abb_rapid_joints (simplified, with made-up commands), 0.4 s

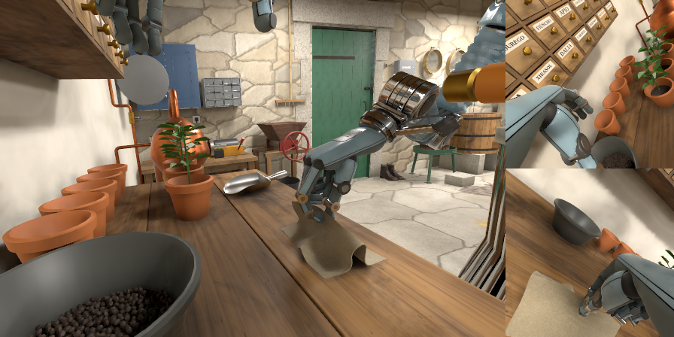R joints 28 10 -59 108 -1 -71 39, 393 169 54, 0 0 -100, 81 59 0, 0, tips 18 81 126, 18 95 126, 7 71 79, -10 65 58, -22 62 51. L joints 12 64 19 122 59 -84 24, 476 363 307, 0 0 -100, -100 0 0, 108, tips 16 -23 126, 25 -155 127, 6 -155 127, -11 -156 122, -28 -156 103. Torso joints 489. Camera 322 582 228, 42 -88 -22, -91 -42 -5
T_ROB_R: MoveAbsJ [28.0,9.6,-59.4,108.0,-1.1,-71.0,39.0], v10, fine, tool0;
T_ROB_R: g_MoveTo 0.0;
T_ROB_R: Set_thumb [18.4,81.0,125.8];
T_ROB_R: Set_index [18.0,95.1,126.5];
T_ROB_R: Set_middle [6.8,70.9,79.4];
T_ROB_R: Set_ring [-10.2,64.5,57.8];
T_ROB_R: Set_little [-22.1,62.3,50.6];
T_ROB_L: MoveAbsJ [12.3,64.0,18.7,122.4,58.5,-84.1,24.3], v10, fine, tool0;
T_ROB_L: g_MoveTo 108.0;
T_ROB_L: Set_thumb [16.1,-22.9,126.4];
T_ROB_L: Set_index [24.9,-155.2,127.3];
T_ROB_L: Set_middle [6.5,-155.1,127.3];
T_ROB_L: Set_ring [-11.4,-155.8,122.5];
T_ROB_L: Set_little [-28.0,-155.7,103.1];
Set_torso [489.2];

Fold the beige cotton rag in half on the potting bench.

T_ROB_R: MoveAbsJ [33.5,5.6,-57.6,102.5,1.6,-71.6,38.9], v150, fine, tool0;
T_ROB_R: Set_thumb [18.5,102.8,114.8];
T_ROB_R: Set_index [22.8,69.4,116.2];
T_ROB_R: Set_middle [6.7,69.1,76.0];
T_ROB_R: Set_ring [-10.2,64.2,58.4];
T_ROB_R: Set_little [-21.5,62.2,50.2];
T_ROB_L: MoveAbsJ [12.2,64.0,18.8,122.5,58.5,-84.1,24.3], v10, fine, tool0;
